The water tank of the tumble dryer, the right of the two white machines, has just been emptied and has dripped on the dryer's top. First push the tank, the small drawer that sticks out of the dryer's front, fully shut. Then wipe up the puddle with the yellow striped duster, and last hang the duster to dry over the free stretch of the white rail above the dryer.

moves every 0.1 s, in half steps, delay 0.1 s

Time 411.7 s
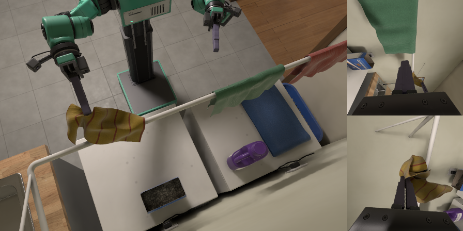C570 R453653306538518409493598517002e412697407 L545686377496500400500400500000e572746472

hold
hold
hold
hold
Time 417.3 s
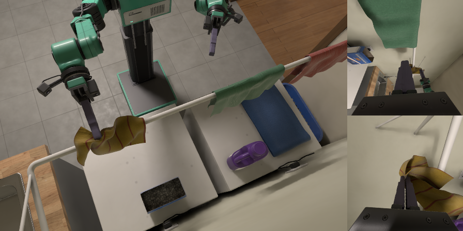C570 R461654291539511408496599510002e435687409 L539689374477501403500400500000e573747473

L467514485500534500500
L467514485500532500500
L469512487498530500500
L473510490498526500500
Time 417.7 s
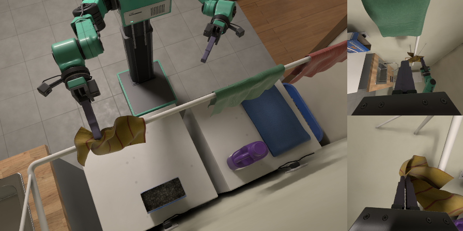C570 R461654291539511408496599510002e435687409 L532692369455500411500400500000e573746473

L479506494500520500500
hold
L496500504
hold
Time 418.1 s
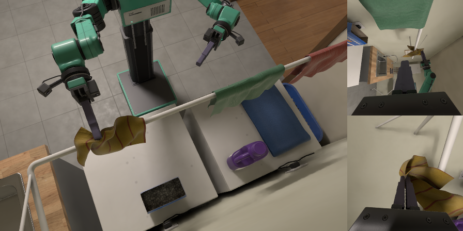C570 R461654291539511408496599510002e435687409 L530693368447500415500400500000e573745472

hold
R504486506492500497500e469512493
R514474505483500493500e451522486
R519472506479500492500
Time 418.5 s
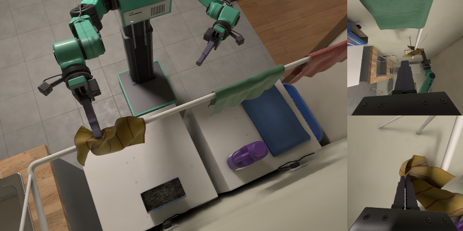C570 R462651291538505408498600504002e429689408 L530693369447500415500400500000e573745472

R521468506479500490500
R523468508479500492500
R525468510479500492500
R527466514479498492500
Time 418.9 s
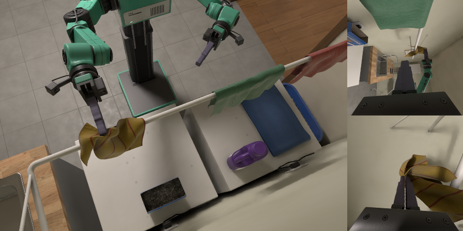C570 R467644292538489408505599490002e426692406 L530693368447500415500400500000e573745472

R525468514481498494500
R523470514483500493500
R521472514483500493500
R521474516485500493500
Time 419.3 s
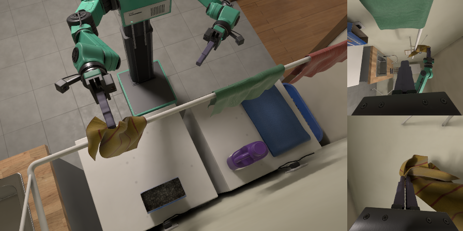C570 R472638294538476411509597477002e428695405 L530693368447500415500400500000e573745472

R519476516488500495500
R511486511
R503494508496500498500
hold
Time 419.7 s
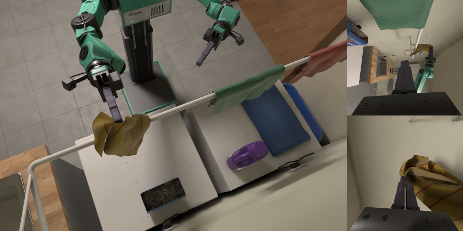C570 R476635295537470412512595472002e431696405 L530693368447500415500400500000e573745472

hold
hold
hold
hold
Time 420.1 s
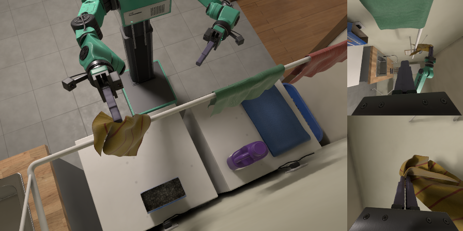C570 R475635295537469412512595472002e431696405 L530693368447500415500400500000e573745472

hold
R499498506
hold
hold
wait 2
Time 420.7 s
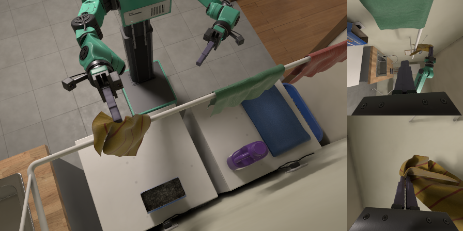C570 R475635295537469412512595472002e431696405 L530693368447500415500400500000e573745472

hold
hold
hold
R511490511496500498500
R522482518492500497500
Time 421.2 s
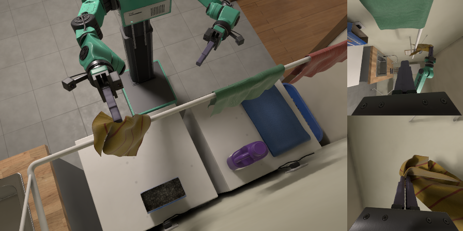C570 R476634295537468413512595471002e432696405 L530693368447500415500400500000e573745472

R528478522490500497500
R528476522490500497500
R526476520492500497500
R522480518492500497500
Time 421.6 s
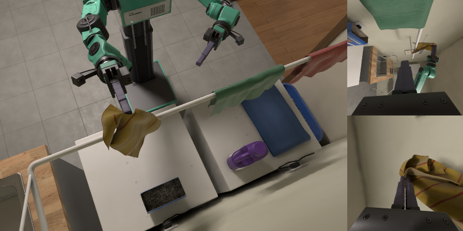C570 R482629299536462415515593465002e438696405 L530693368447500415500400500000e573745472

R511486515
hold
hold
hold
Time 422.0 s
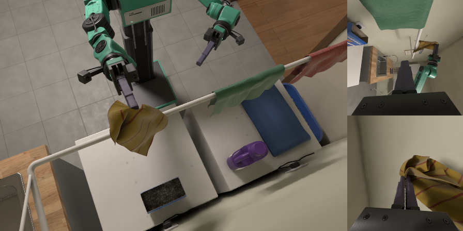C570 R484628300536460416515592463002e441696405 L530693368447500415500400500000e573745472

hold
hold
R497500508
hold
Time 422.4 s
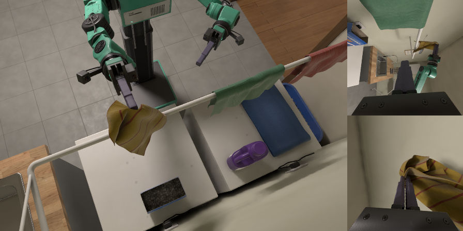C570 R484628300536460416515592463002e440697405 L530693368447500415500400500000e573745472

hold
hold
hold
hold
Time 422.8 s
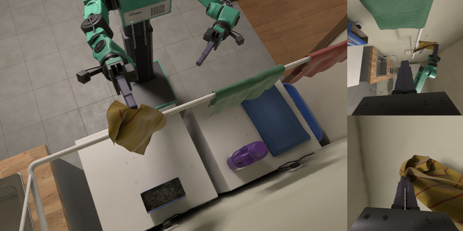C570 R484628300536460416515592463002e440697405 L530693368447500415500400500000e573745472

hold
hold
hold
hold
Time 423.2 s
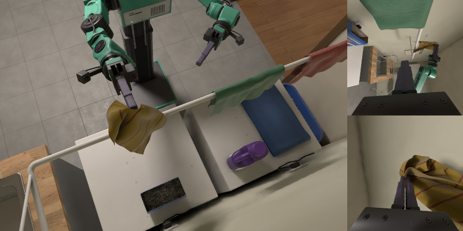C570 R484628300536460416515592463002e440697405 L530693368447500415500400500000e573745472

hold
hold
hold
hold
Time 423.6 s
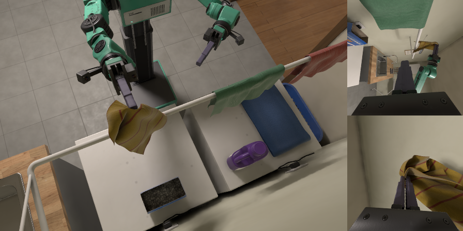C570 R484628300536460416515592463002e440697405 L530693368447500415500400500000e573745472

R496510504502500500500
R496522500506500501500
R494528499508500503500
R490528497508500505500
